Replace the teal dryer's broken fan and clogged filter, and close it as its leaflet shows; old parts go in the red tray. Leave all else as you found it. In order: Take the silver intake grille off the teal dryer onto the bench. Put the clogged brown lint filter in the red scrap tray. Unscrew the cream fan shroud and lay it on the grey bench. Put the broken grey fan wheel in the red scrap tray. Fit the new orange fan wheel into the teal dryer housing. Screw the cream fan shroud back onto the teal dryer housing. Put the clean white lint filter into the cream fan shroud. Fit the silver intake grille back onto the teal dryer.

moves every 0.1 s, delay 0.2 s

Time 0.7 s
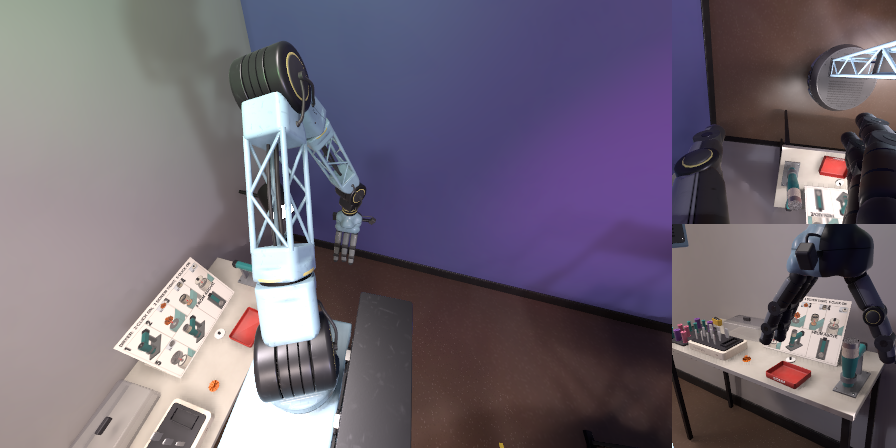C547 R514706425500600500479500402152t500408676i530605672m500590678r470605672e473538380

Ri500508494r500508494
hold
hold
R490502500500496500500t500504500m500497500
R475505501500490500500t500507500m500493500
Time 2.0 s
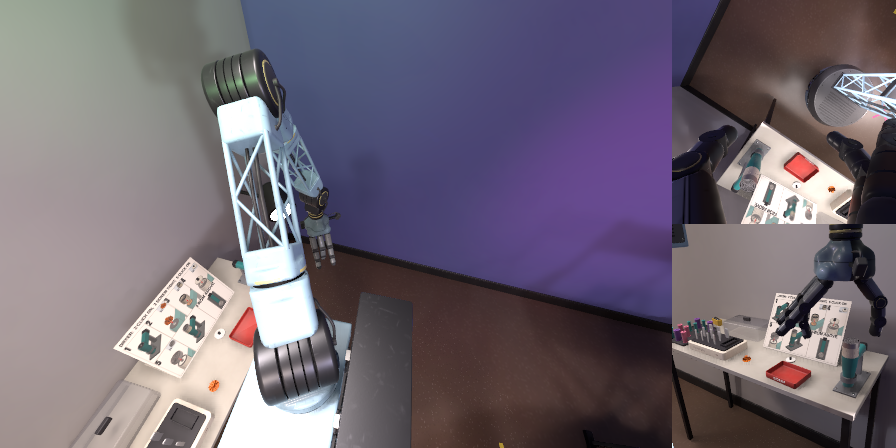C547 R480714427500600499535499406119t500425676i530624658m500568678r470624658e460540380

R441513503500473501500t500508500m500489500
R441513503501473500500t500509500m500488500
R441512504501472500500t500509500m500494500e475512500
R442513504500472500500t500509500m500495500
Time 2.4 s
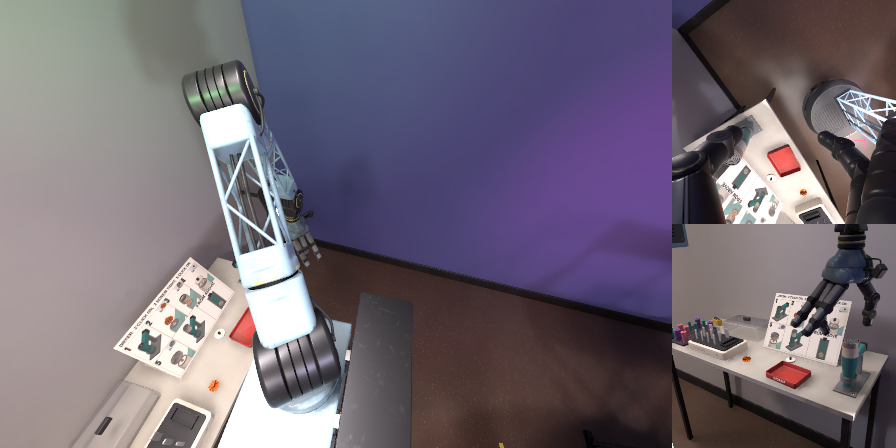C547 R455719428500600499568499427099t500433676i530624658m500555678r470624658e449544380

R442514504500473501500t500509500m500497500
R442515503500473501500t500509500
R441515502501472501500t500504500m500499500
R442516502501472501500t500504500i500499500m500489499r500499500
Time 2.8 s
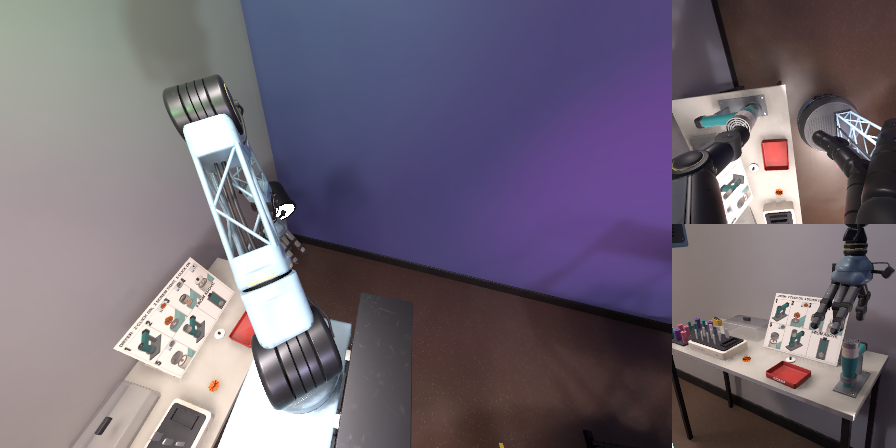C547 R432725430500600499591499459083t500442676i530624658m500549678r470624658e437550380

R450516503500476501500t500501500i500501499m500499500r500501499
R464516503500481500500t500504500
R477513502500488500500t500505500i500503497m500497500r500503497
R488508500t500511499i500499501m500485498r500499501
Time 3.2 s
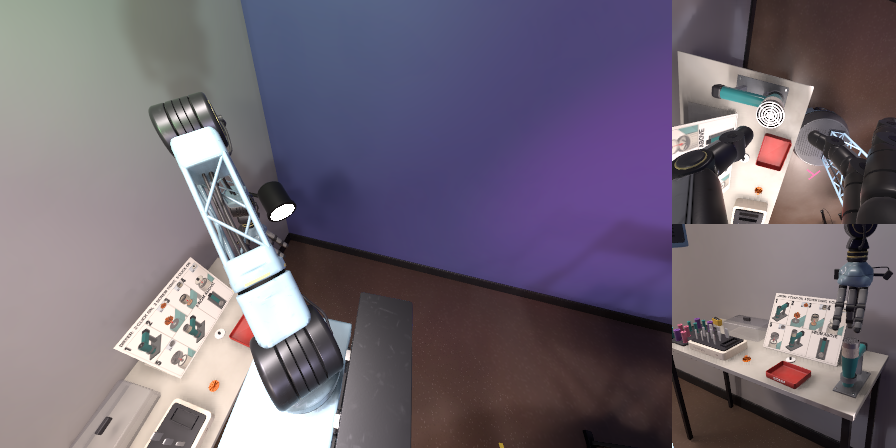C547 R410731431500600499600500494074t500446676i530621660m500543677r470621660e427558380

R495503500t500502500i500503497m500502501r500503497
Ri500505496m500507501r500505496
Ri500505496r500505496
hold
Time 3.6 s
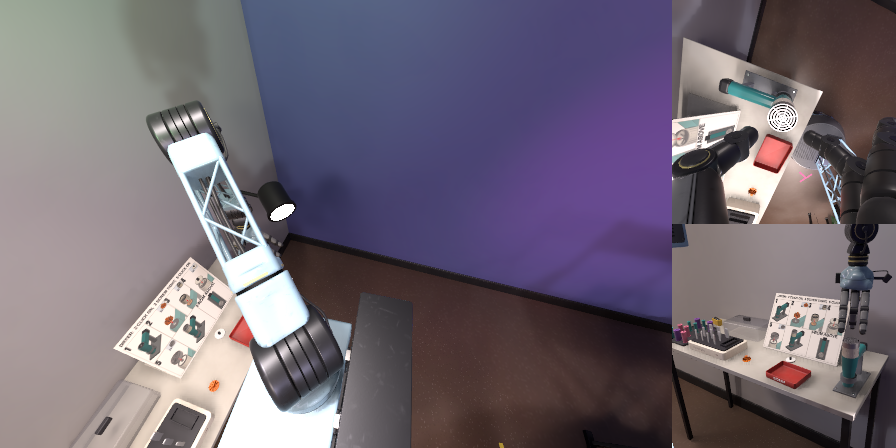C547 R406734431501600499600499502063t500453676i530621661m500539678r470621661e423562380

hold
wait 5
R499511500
R499522499e500517511
R499533499e499524514
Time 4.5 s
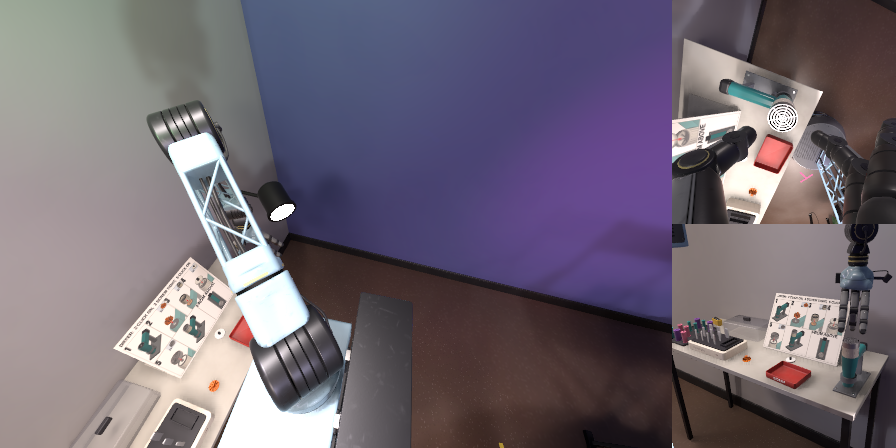C547 R406734431500600499600500501074t500450676i530623658m500547678r470623658e423562380

R499535500
R499532500
R499526500
R500519501
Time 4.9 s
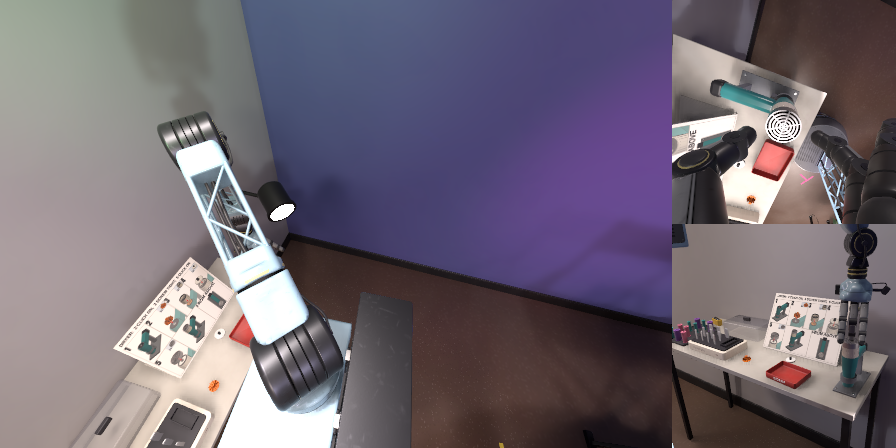C547 R405745431501600499600499501074t500450676i530623658m500547678r470623658e422571385

R501515499t500502498m500498498
R500508500t500505493m500495493
R500504499t500509488m500492488
Rt500510485m500490485
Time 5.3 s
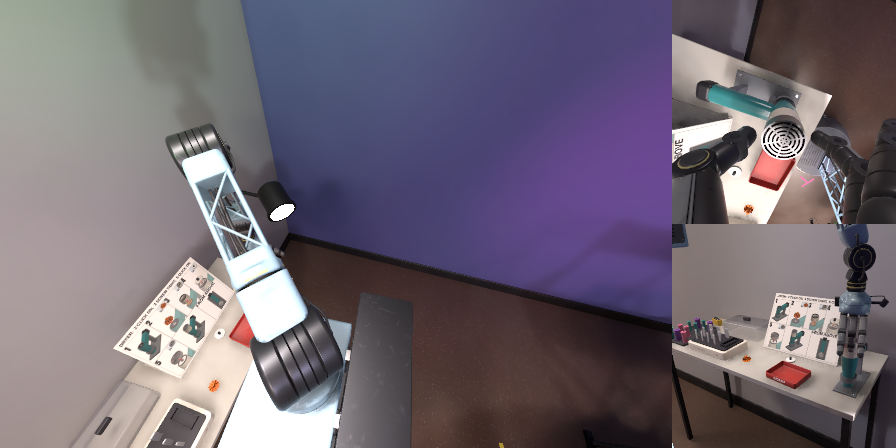C547 R405754431501600499600499501073t500451676i530623658m500547678r470623658e420579388

Rt500511487m500490488
Rt500509492m500498499
Rt500508501i500500499m500492501r500499500
Rt500507506i500496503m500482498r500496503
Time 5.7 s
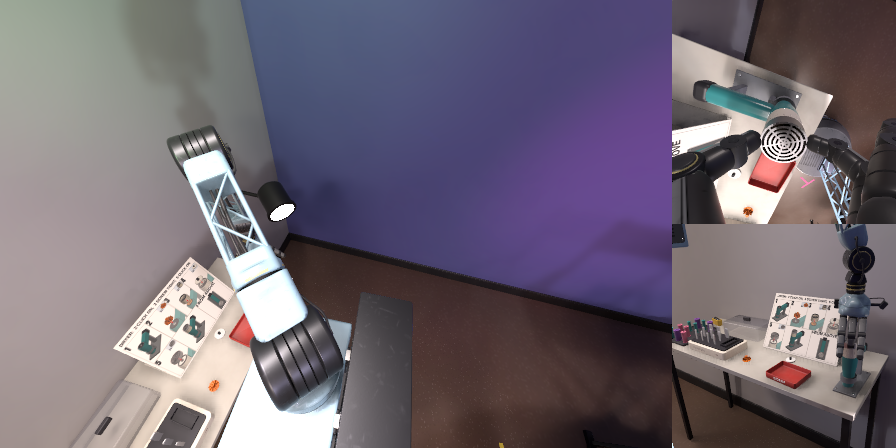C547 R405755431500600499600500501054t500460663i530623658m500537664r470623658e420579388

Rt500510505i500493506m500471490r500493506
Rt500512502i500493506m500472490r500493505
R500501500t500517494i500494504m500475488r500495504
Rt500519492i500495504m500478489r500495504
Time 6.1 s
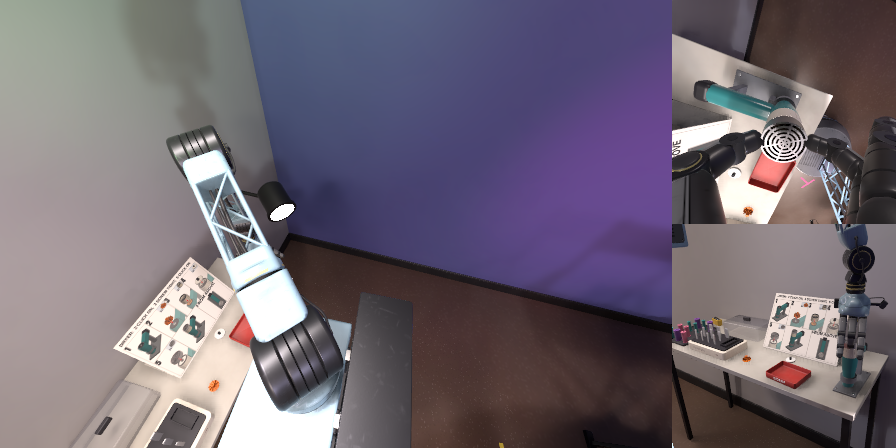C547 R405755431500600500600500501052t500460666i530616664m500536665r470616664e420579388

Ri500495503r500493504
Ri500494504r500496502
Rt500517493m500477491r500497502
Ri500495503r500494503
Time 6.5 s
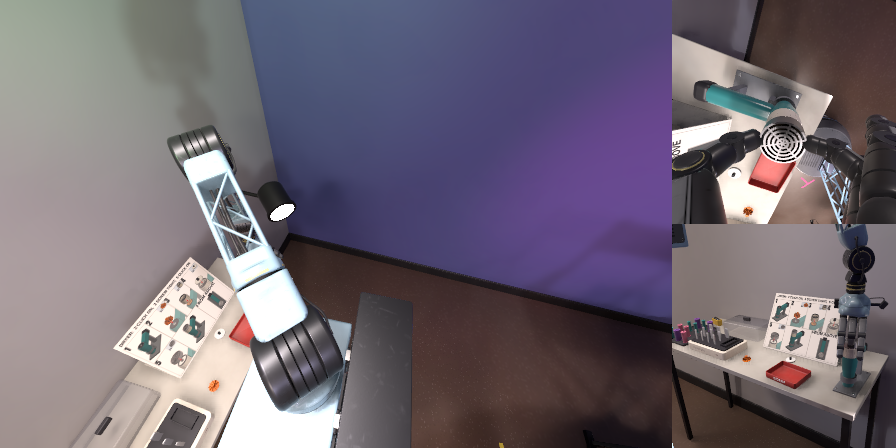C547 R405755431500600500600500501051t500461666i530610669m500535663r470610669e421579388

R500498500
R500494500r500496502
R500489500i500498501r500496502
R500485499i500498501r500495502
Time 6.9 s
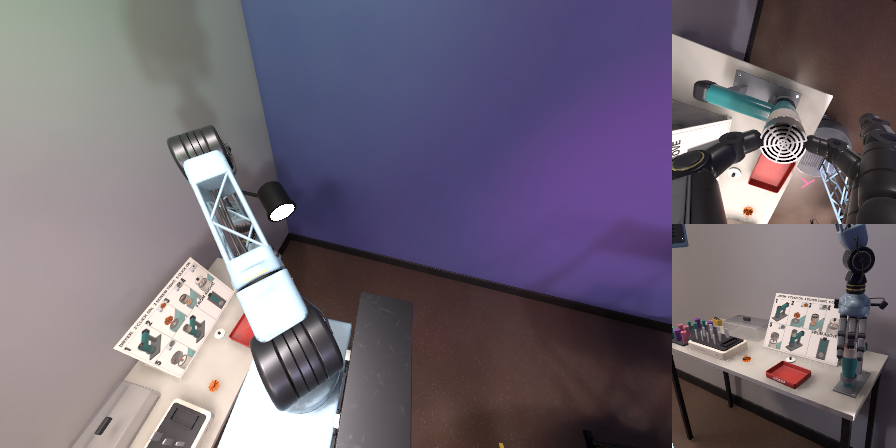C547 R405755431500600499600500501051t500461665i530604673m500535663r470602673e421579388

R500482500
R500479500
R501483500i500498501m500477492r500497501
R500490500
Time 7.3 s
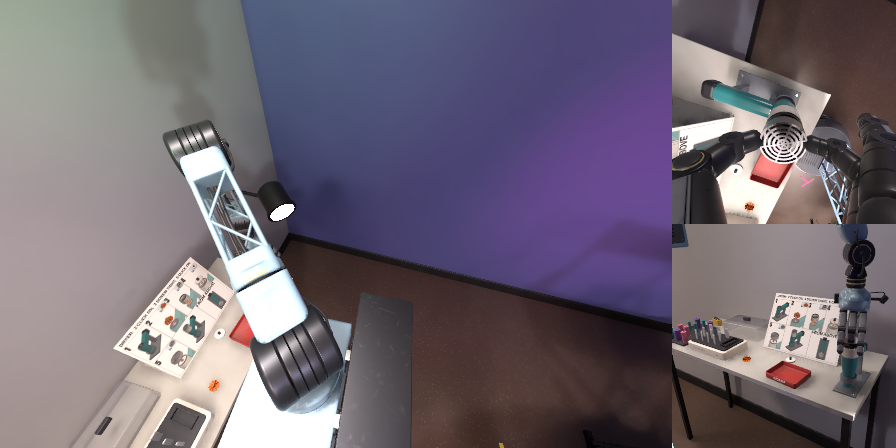C547 R405750431500600500600500501051t500461665i530602674m500535663r470597675e421575386

R501498499500500500500
R500500500
hold
hold
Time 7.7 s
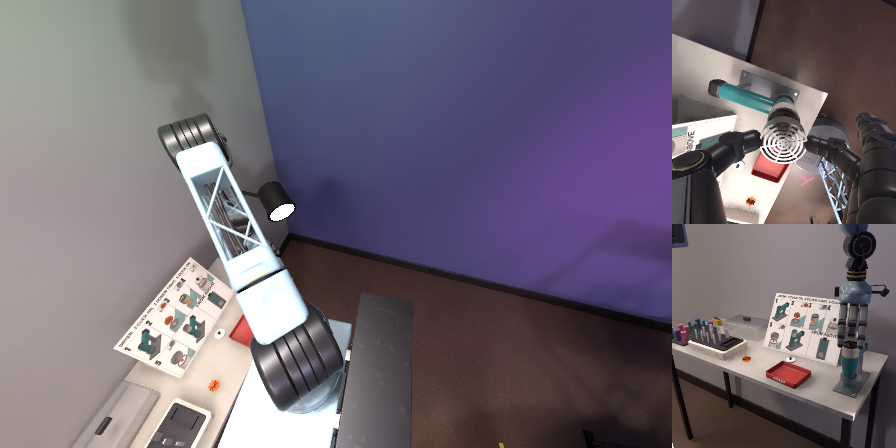C547 R405745431500600500600500501051t500461665i530600674m500535663r470594676e422571385

hold
hold
R499499500
hold
hold
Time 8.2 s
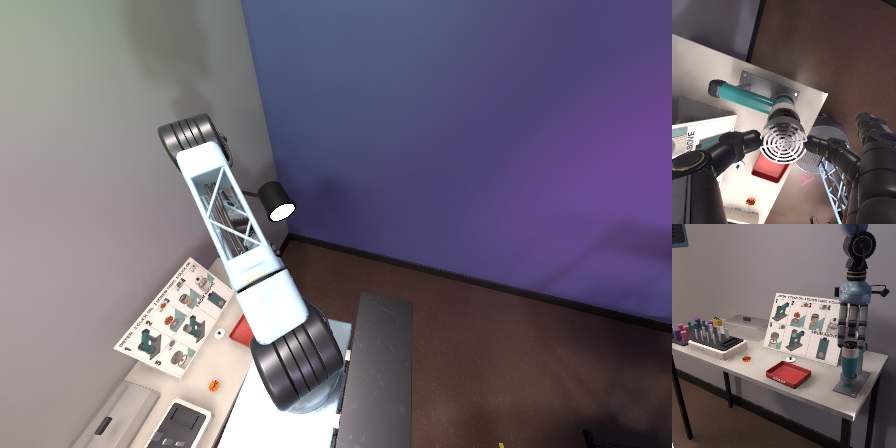C547 R405745431500600500600500501051t500461665i530600674m500535663r470594676e422571385

hold
R487498504500493500500
R471497508500485500500
R456502512500473500500
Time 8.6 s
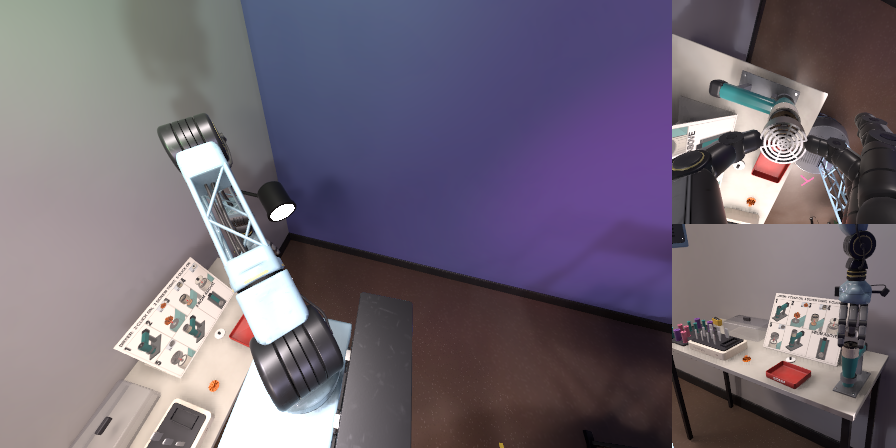C547 R405745431500600500600500501051t500461665i530600674m500535663r470594676e421571385

R450510513500464500500t500517493i500499500m500478493
R448515515500458500500e490530508
R447515515500458500500i500498500e492532509
R447515515500458501500i500497501
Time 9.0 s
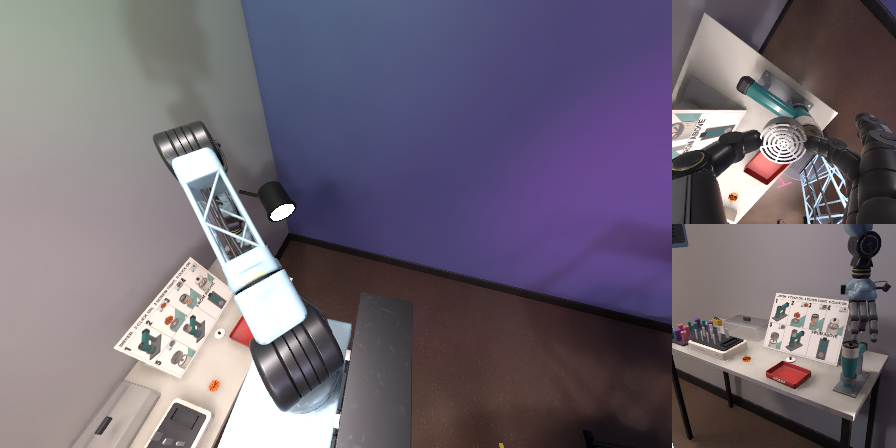C547 R390746436500600500594500534051t500461665i530600675m500535663r470594676e417576385

R447515514500458501500i500496502
R450519514500458501500
R453525513501460501500
R460536511501473501500
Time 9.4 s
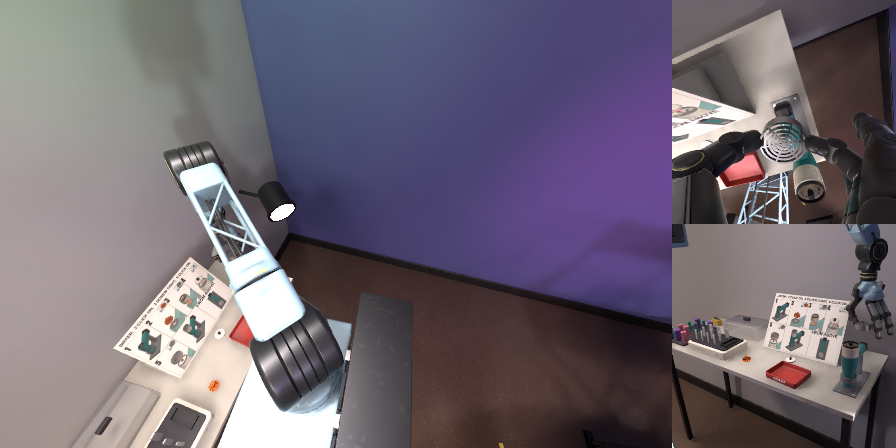C547 R369752442501600499558500581051t500461665i530597675m500536663r470594676e413591388

R468546508501487501500
R480555504500496501500
R490559501t500516494m500479494
R498560500t500514495m500481495
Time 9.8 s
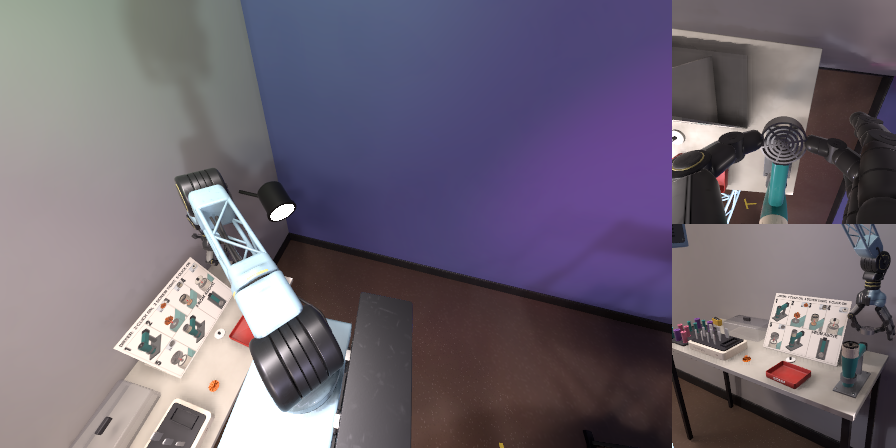C547 R352765446501600500521500598051t500461665i530595677m500536663r470594676e408613389

R501558499t500513496m500483496e503558497
R501550499t500512496m500484496
R501539499t500511496
R500526500m500484495
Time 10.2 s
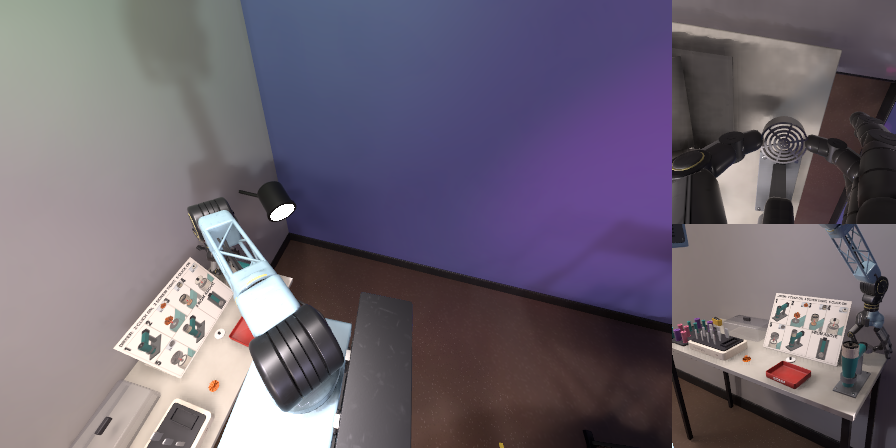C547 R349789446501600499520501598052t500462665i530595677m500536664r470594676e407638388

R500518499t500508498m500488497
R500510500t500503499m500496499
R500505500t500500501m500500501
R500499500t500499501m500501502
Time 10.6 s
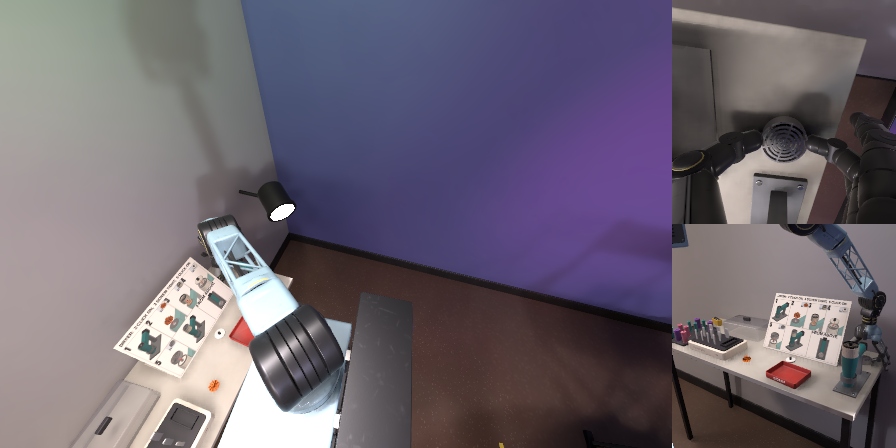C547 R350801446501600499520501598052t500462665i530595677m500537664r470594676e408652386

R500497500t500500501m500501503
R500496500t500500502m500500503
Rt500497505m500502505
Rt500496508i500510495m500504509r500510495
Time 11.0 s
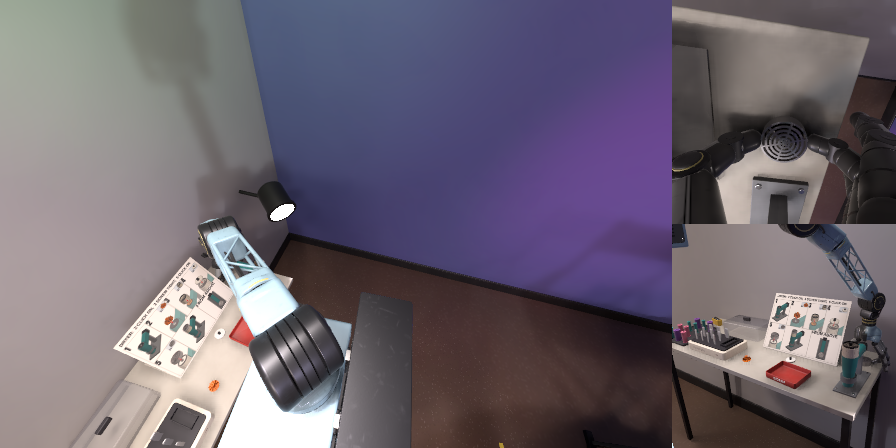C547 R349802446500600500521500598056t500460666i530595677m500539666r470594676e408653386

Rt500496506i500517491m500505508r500517491
Rt500497503i500521487m500503504r500517491
Rt500497500i500519486r500516490
R501492499i500512491m500502500r500514490
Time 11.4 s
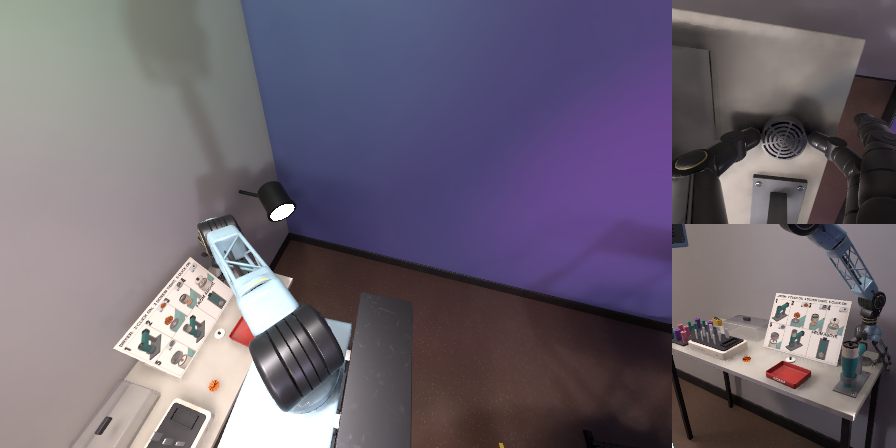C547 R349800447500600500521500598062t500457672i530603673m500543675r470602673e408652386

R501477499t500499497i500510492m500501499r500513490
R500458501t500505490m500497493
R500448500t500510486m500493488
R500444500t500511488m500490487
